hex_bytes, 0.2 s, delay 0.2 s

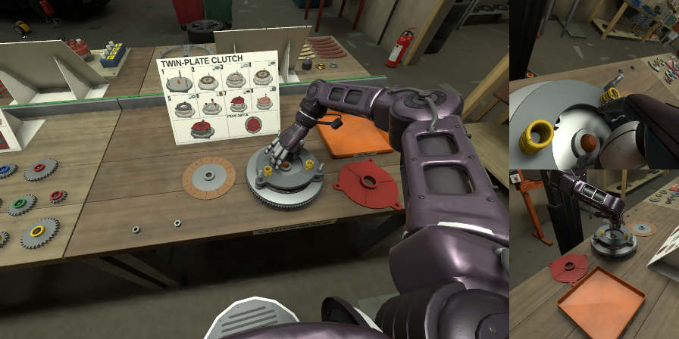R 115 489 424, 9 99 -5, -85 5 -52, 61, tips 12 26 104, 19 100 99, 3 100 103, -11 96 101, -32 103 71. Base. Head -13 52. Camera 1435, 0 79 61, 100 0 0

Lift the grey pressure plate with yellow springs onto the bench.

7FC80A8388008008003C1800800800800800800800800800800800800800800800800800800800800
